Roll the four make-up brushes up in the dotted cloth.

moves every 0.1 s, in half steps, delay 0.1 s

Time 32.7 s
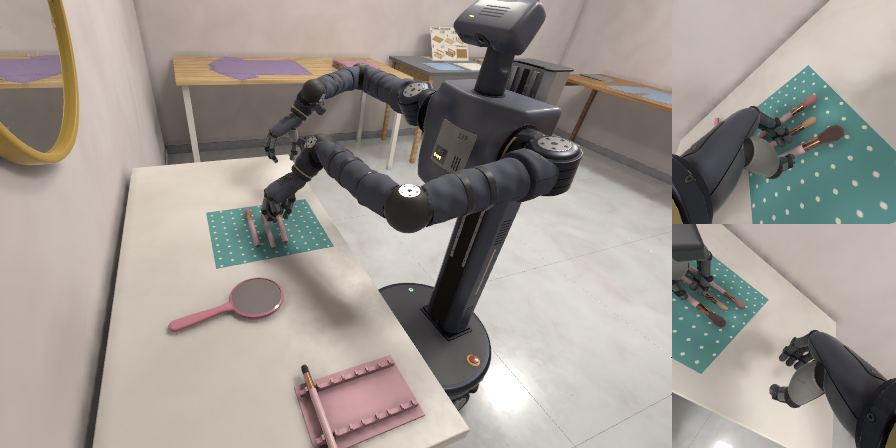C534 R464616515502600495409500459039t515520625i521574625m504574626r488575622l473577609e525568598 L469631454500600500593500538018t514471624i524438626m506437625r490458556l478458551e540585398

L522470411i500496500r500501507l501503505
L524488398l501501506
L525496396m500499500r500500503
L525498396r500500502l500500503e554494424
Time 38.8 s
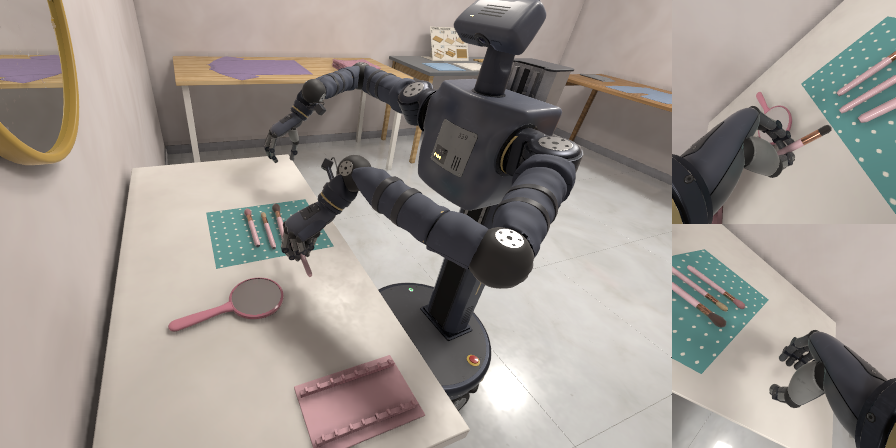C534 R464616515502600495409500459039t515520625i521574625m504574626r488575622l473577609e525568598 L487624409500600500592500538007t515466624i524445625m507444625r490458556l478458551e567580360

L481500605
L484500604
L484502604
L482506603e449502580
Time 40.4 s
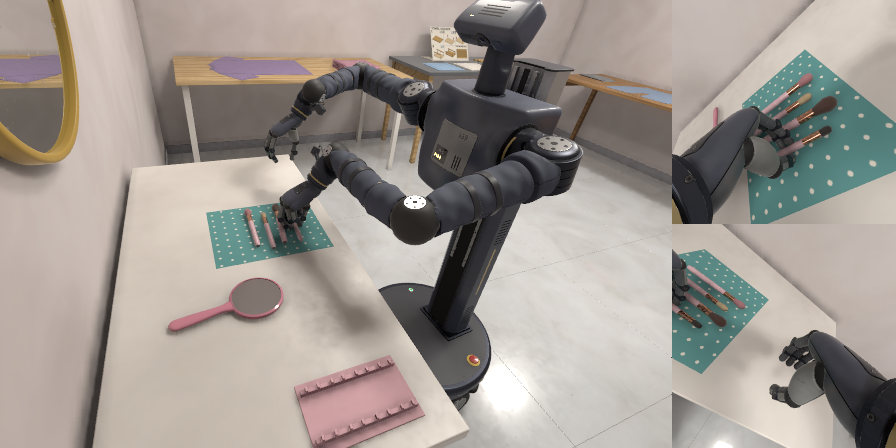C534 R464616515502600495409500459039t515520625i521574625m504574626r488575622l473577609e525568598 L479637454500600500592500538012t515469624i524443626m507441625r490458556l478458551e543588393

Lt500498500
hold
Li500496500m500498500r500501502l500501501
hold
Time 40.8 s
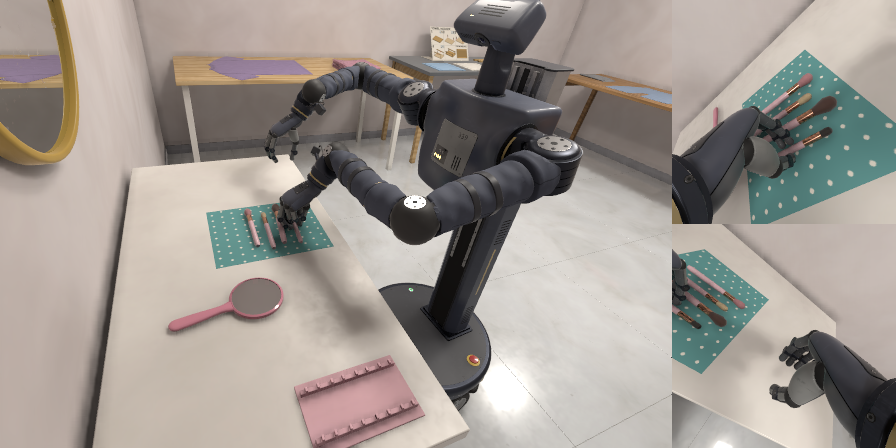C534 R464616515502600495409500459039t515520625i521574625m504574626r488575622l473577609e525568598 L479637454500600500592500538012t515468624i524442626m507441625r490458556l478458551e543588393

Ll500500501
L500498500r500500501l501500501
L500484500l501500501
L503466499r500500502l501501502
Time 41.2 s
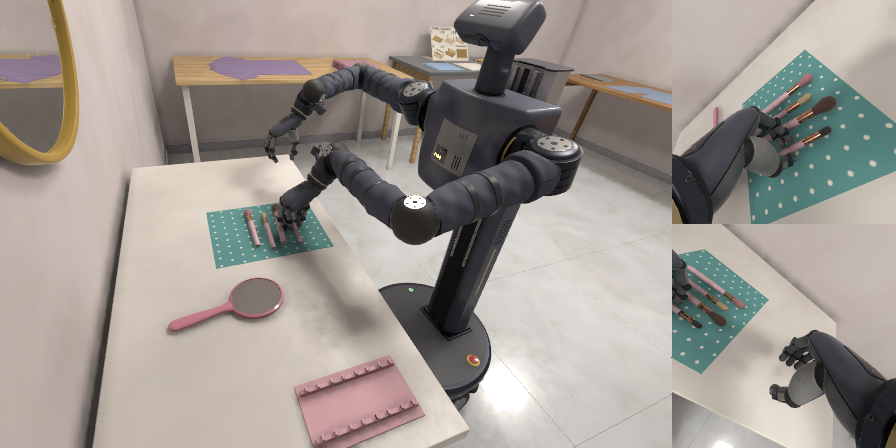C534 R464616515502600495409500459039t515520625i521574625m504574626r488575622l473577609e525568598 L479637454500600500592500538014t515468624i524439626m507439625r490459558l478459552e543588393

L513450488r500500504l500501504
L526440471
L542450452r500500504l500500503
L555472440r500501503e535486435
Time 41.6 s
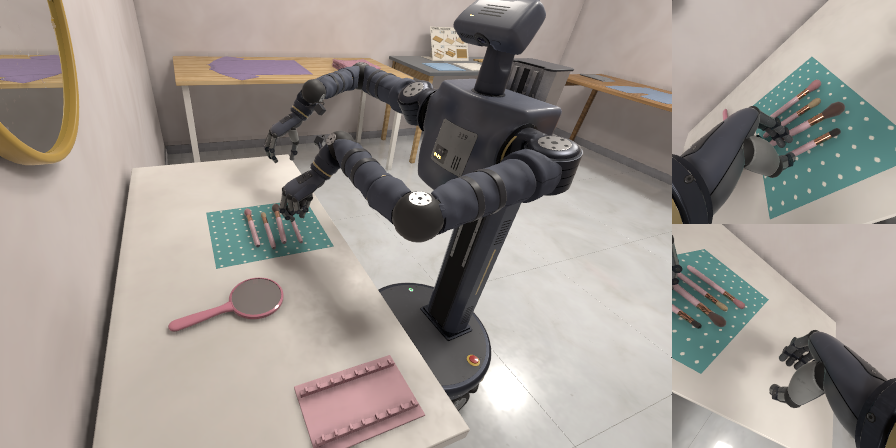C534 R464616515502600495409500459039t515520625i521574625m504574626r488575622l473577609e525568598 L482627451500600500592500538014t515468624i524439626m507439625r490459562l478460556e544583389

L551486447m499500500r500501503l500500502e534488441
L537492462r500500502
L519496480
L505498494l501500501
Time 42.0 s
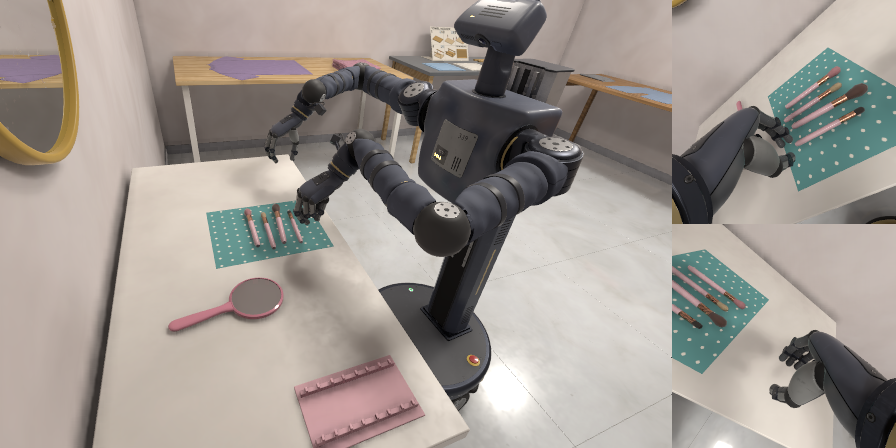C534 R464616515502600495409500459039t515520625i521574625m504574626r488575622l473577609e525568598 L493622439499600500592501538014t515468624i524439626m506439625r490460565l478460558e551581376

hold
hold
Lt500501500i500499500
Lt499508502i500490502m500495501r500501503l500501501
Lt499523503i500477503m500483503r500503518l502504509
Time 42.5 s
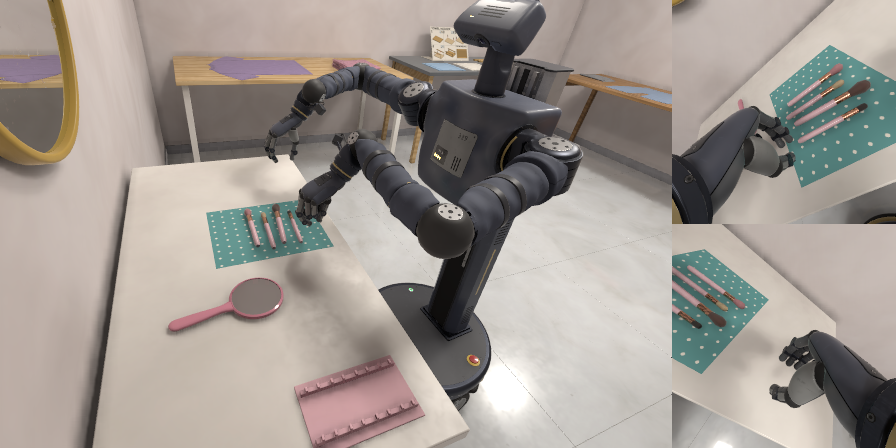C534 R464616515502600495409500459039t515520625i521574625m504574626r488575622l473577609e525568598 L493622439500600500592500538015t515468624i524438626m506439625r490460566l479460559e551581376

Lt500534501i499463500m499467503r498482546l500495533
Lt501535497i497469497m498464500r495446552l496466547
Lt501524495i497479495m498476498r498433535l492436533
Lt500513497i498491497m499485497l494446513
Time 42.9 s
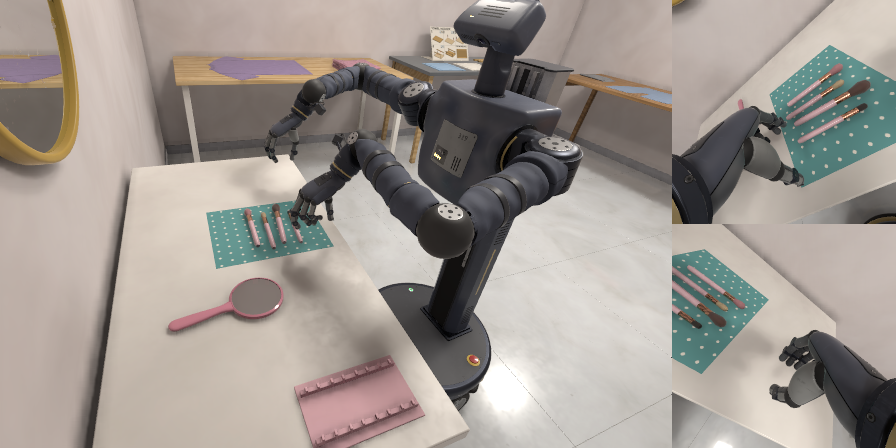C534 R464616515502600495409500459039t515520625i521574625m504574626r488575622l473577609e525568598 L493622439500600500592500538087t515504625i522400626m505403628r487429620l478445603e551581376

Ll497469496
Lr500493499l500490496
R501500498 Lt500490501i500509501m500504499r500503499l500514503
R506504487 L503502499500502500500t500484501i500517501m500512499r500510499l500523505
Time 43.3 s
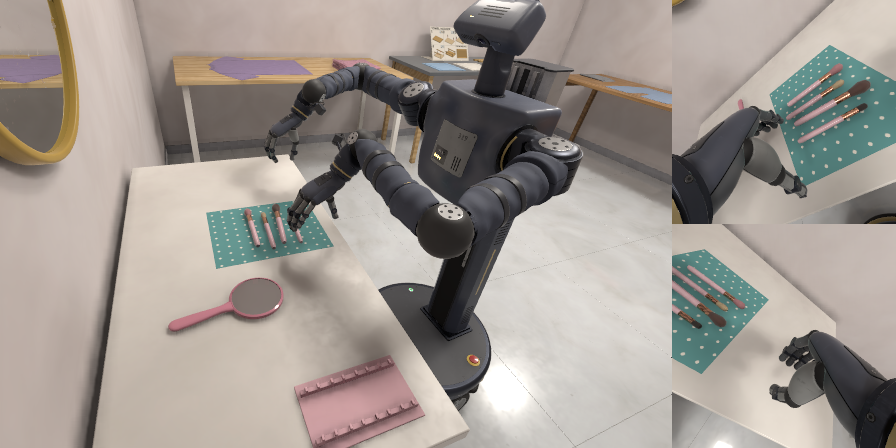C534 R464616515502600495409500459039t515520625i521574625m504574626r488575622l473577609e525568598 L493622439500600500592500538096t515512623i521395624m504394626r488394622l473400604e551581376

R513510475 L505506498502502501500t500485501i500515501m500511500r500511500
R518516460 L509512496t500487500i500513500m500512500r500512500l500508501
R524520447 L510514494504502502500t500487500i500513500m500513500r500512500l500502500
R526524439 L510518494t500486500i500512500m500512500r500511500
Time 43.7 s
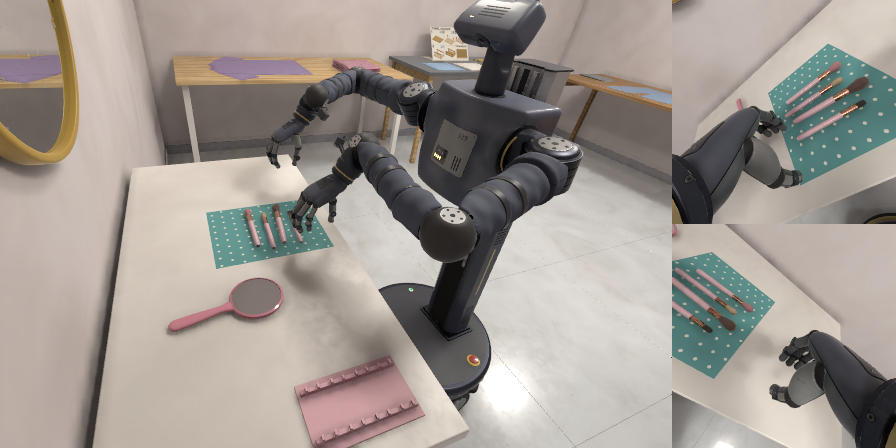C534 R467619508502600495409500459039t515520625i521574625m504574626r488575622l473577609e522571596 L494624439499600501593500537067t515494624i521414625m504408625r488408622l473423609e552582374

R528526436 L512520495504502500500t500489500i500505500m500512500r500512500
R530526437 L512522495504504500500t500497500i500505500m500511500r500511500
R529526438 L512522495504502502500t500498500m500505500r500505500
R527528442 L508520497t500501500i500501500m500499500r500504500
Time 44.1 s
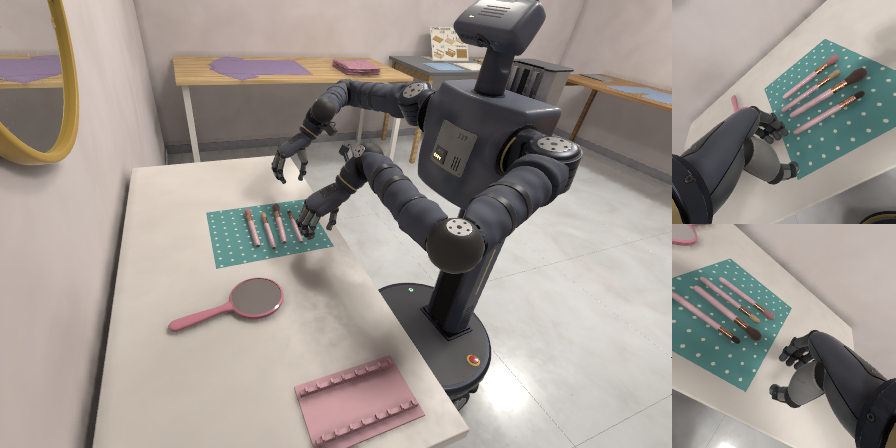C534 R474625494502600495409500459039t515520625i521574625m504574626r488575622l473577609e512581588 L497628437499600504594500535044t515482624i521424625m504424625r488423622l473423609e556585371

R522530451 L503518499t500495500i500502500m499500500
R513530470 L500512500500502500500t500498500i500501500m500502500
R506524487 L500508500t500495500i500504500
R504514497 L501506498t500501500i501500500
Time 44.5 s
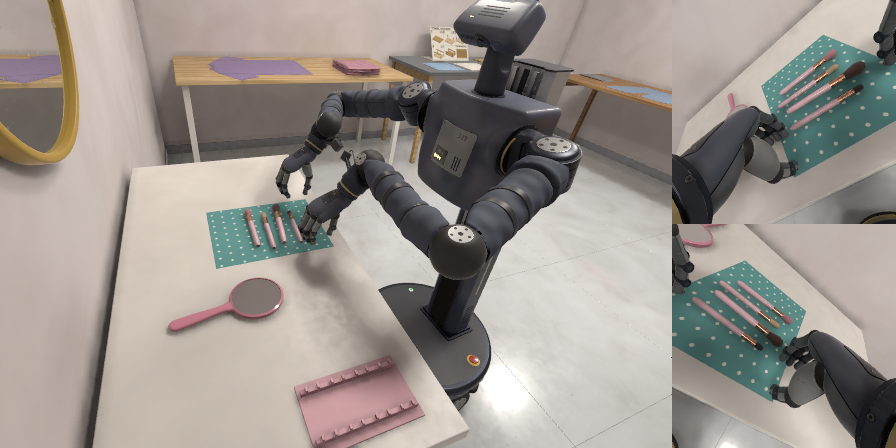C534 R478632485502600495409500459039t515520625i521574625m504574626r488575622l473577609e506590579 L497632437498600505594500534039t515480624i521427625m504425625r488425622l473423609e557588370

R501506498 L500504500t500501500i500499500m500501500
R500502500 L500502500
hold
hold
R500502500 L502502501
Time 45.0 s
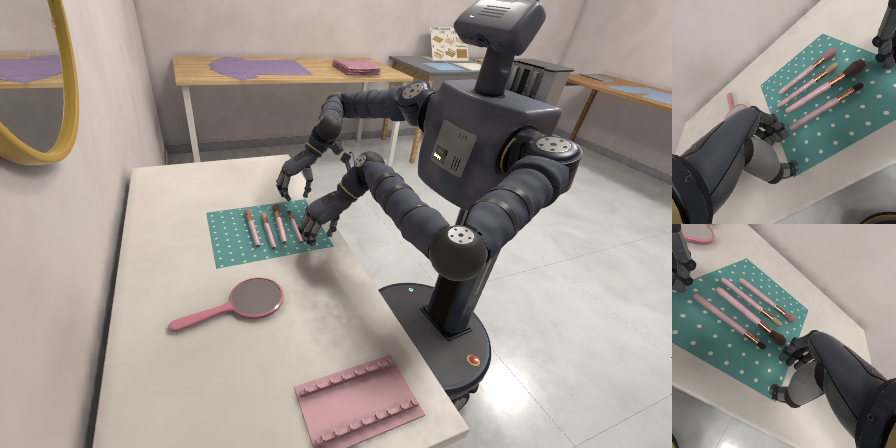C534 R478633485502600495409500459039t515520625i521574625m504574626r488575622l473577609e506591579 L497633437498600505594500534040t515480624i521426625m504426625r488425622l473423609e557588370

R500512500 L500512500
R500524500 L500524500
R500526500 L500526500
R500522500 L500522500
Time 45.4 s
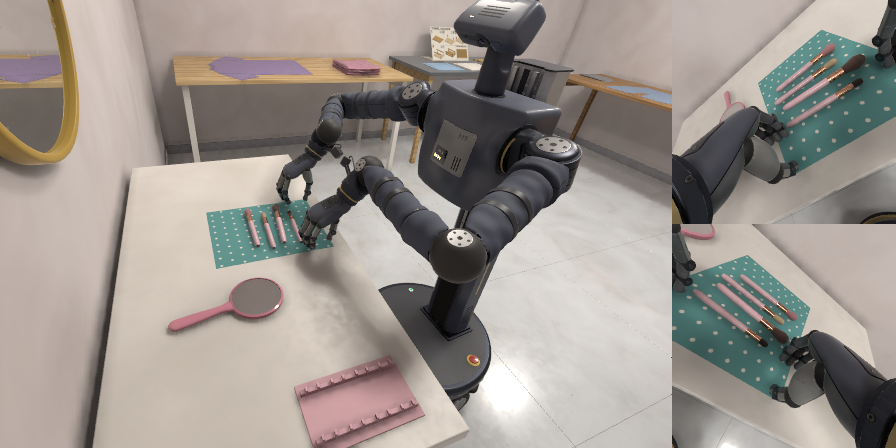C534 R478636485502600495409500459039t515520625i521574625m504574626r488575622l473577609e506592579 L497636437498600505594500534040t515480624i521426625m504426625r488425622l473423609e558590371

R500512500 L500512500
R502508501501502498500m500501500
hold
hold
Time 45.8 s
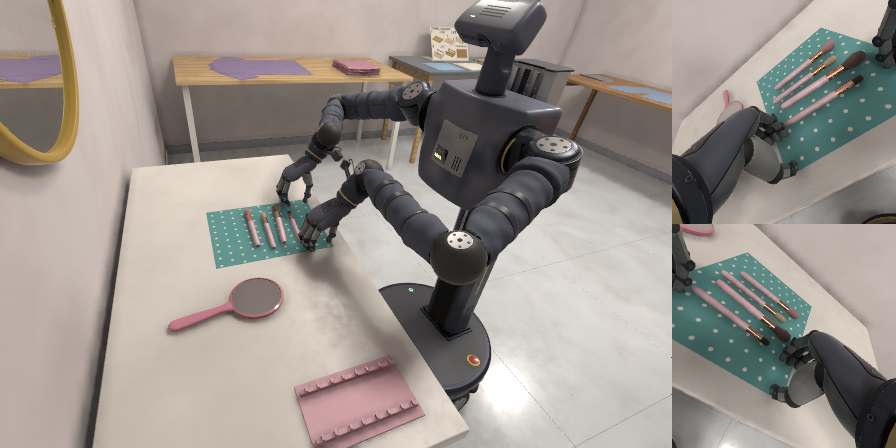C534 R478638485501600495409499459039t515520624i521574625m504574625r488575622l473577609e507592579 L497638437498600505594500534040t515481624i521426625m504426625r488425622l473423609e558591371

R500506500
R500504500t500504500i500497500m500497500r500495500l500496500 L500504500t500496500i500504500m500503501r500504500l500503500
Rt500505500i500496500m500496500l500495500 Lt500495500i500505500m500504501r500505500l500504500
Rr500495500l500495500 Lm500504500r500505500l500504500
Rt500505500i500496501m500496501r500495500l500495500 Lt500496500i500505500m500505500r500505500l500504500
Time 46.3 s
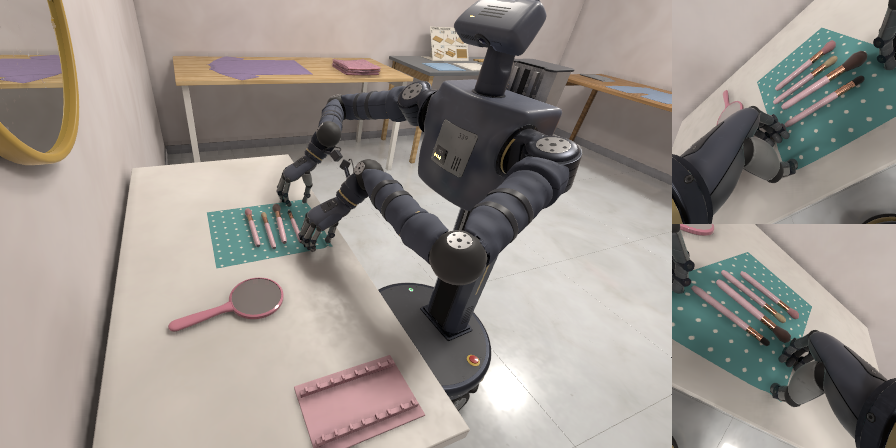C534 R478638485502600495409500459034t515522624i521571625m504572625r488570622l473573609e506593579 L497637437498600505594501534033t515477624i521430625m504428625r488429622l472426609e558591371

Rt500505500i500496501m500496501r500495500l500495500 Lt500496500i500505500m500505500r500505500l500505500
Ri500495500m500496500r500495500l500495500 Lt500496500i500505500r500505500l500505500
Rt500505500i500493499m500495500r500495500l500495500 Lt500495500i500505500m500505500r500505500l500505500
Rt500505500i500493499m500495500r500495500l500495500 Lt500495500i500505500m500504500r500505500l500505500
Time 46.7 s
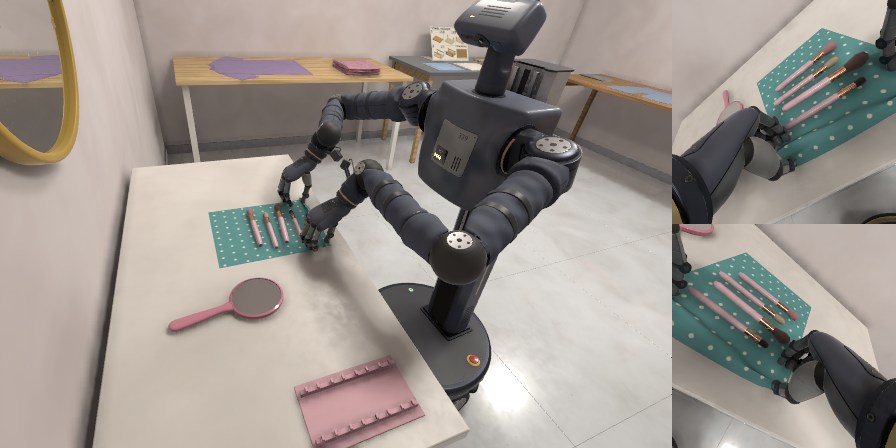C534 R478638485502600495409500459023t515527625i521565625m504567625r488564622l472566609e506593579 L497637437498600505594500534024t515473625i521436625m504434625r488436622l472433609e558591371

Ri500495500r500495500l500495500 Lt500495500i500505500m500504500r500505500l500505500
R499504502t500505500i500496500m500495500r500494500l500495500 Lt500495500i500505500m500504500r500505500l500506500
Rt500505500i500496500m500496500r500494500l500495500 Lt500494500i500505500m500504500r500505500l500506500
Rt500505500i500495500m500495500r500494500l500495500 Lt500494500i500505500m500504500r500505500l500506500
